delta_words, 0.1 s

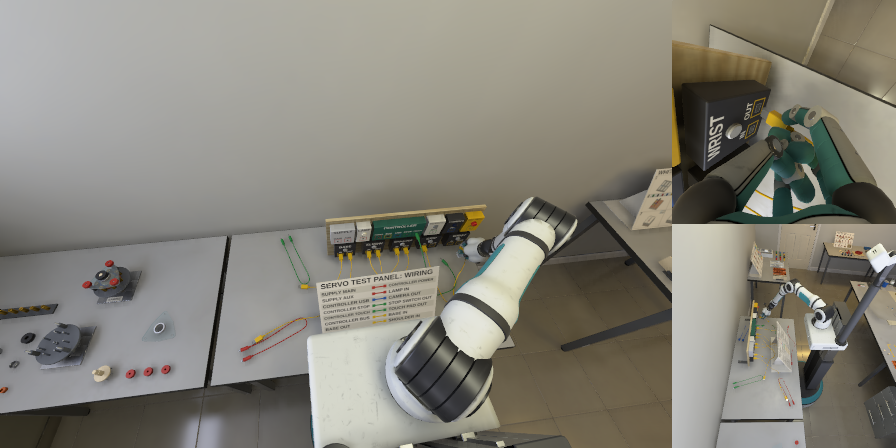R 560 1005 598, -4 88 48, -47 41 -78, 21, tips 0 32 87, 13 -8 145, -4 -10 124, -10 8 144, 18 6 102. Base. Camera 1875, 0 80 60, 100 0 0

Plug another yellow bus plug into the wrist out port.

R left 1 away 2 open 1t500496513i483510488m491492482r514488488l502501489 B500500500
